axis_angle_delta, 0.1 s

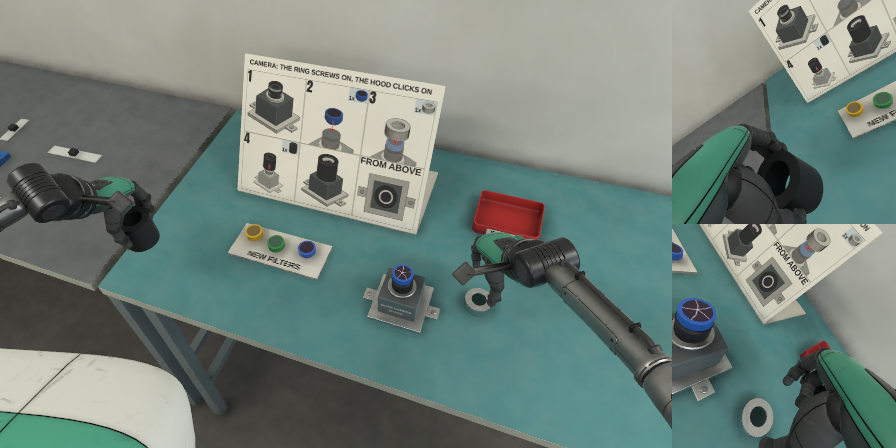R 523 -425 882, 0 0 -100, 99 15 0, 43, tips 15 7 125, 15 86 126, 6 43 74, -10 40 66, -21 39 60. L 595 179 972, 0 0 -100, -99 17 0, 49, tips 14 -13 124, 24 -78 125, 7 -77 126, -10 -43 56, -22 -42 51. Camera 30 -218 1636, 64 5 -77, 1 -100 -6

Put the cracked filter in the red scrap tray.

right position: 0.1 0.8 3.6; rotation: -0.23 0.32 -0.92 1.9; gripper: 4.3; thumb: 0.0 0.0 0.0; index: 0.0 0.0 0.0; middle: 0.0 0.0 0.0; ring: 0.0 0.0 0.0; little: 0.1 0.0 0.0
left position: 0.0 0.0 0.0; gripper: 3.4; thumb: 0.4 -4.2 -1.3; index: -0.3 2.2 -0.5; middle: -0.1 1.8 -0.5; ring: 0.0 0.1 0.0; little: 0.0 0.0 0.0
